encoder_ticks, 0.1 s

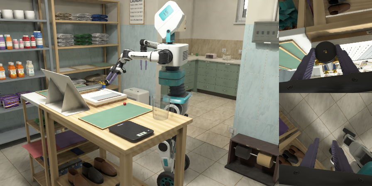R joints 94 46 -79 115 -81 102 138, 394 -181 177, -1 0 -100, -92 -39 1, 34. L joints 91 1 -111 60 66 -101 128, 601 170 86, 26 66 -70, -93 36 0, 53. Torso joints 409. Base. Camera -552 1995 572, 40 -88 -26, -91 -42 1
3117,2568,1152,3358,1126,3208,3615,34,3089,2061,783,2731,2800,903,3506,53,409,0,0,2048

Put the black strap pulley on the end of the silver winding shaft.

3118,2568,1153,3358,1127,3208,3615,34,3083,2057,762,2724,2808,923,3512,48,408,0,0,2048
